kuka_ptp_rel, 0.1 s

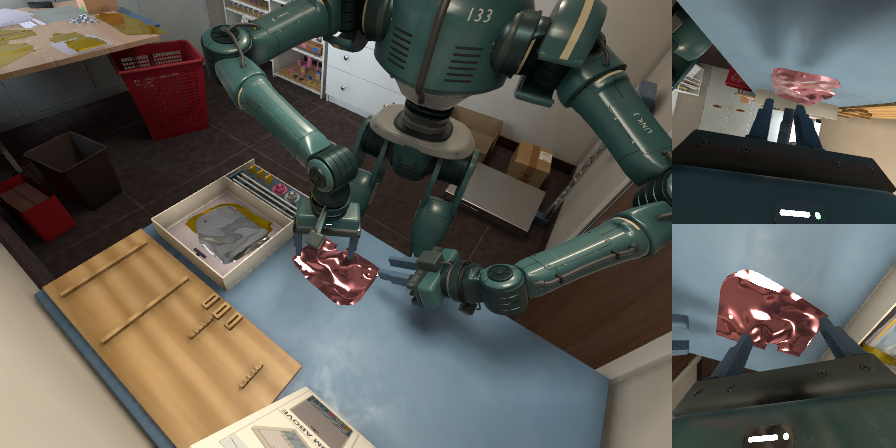R joints 81 20 -100 91 -98 78 47, 451 -43 847, 0 0 -100, 43 -90 0, 94. L joints 65 48 -93 90 137 -50 -92, 424 89 848, -16 -83 -54, 98 -19 0, 30. Torso joints 395. Base. Camera 820 120 1371, -63 -25 -74, -45 89 8

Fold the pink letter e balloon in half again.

R: PTP_REL {A1 -0.21, A2 -1.03, A3 0.32, A4 -0.82, A5 -0.07, A6 0.30, A7 4.64}
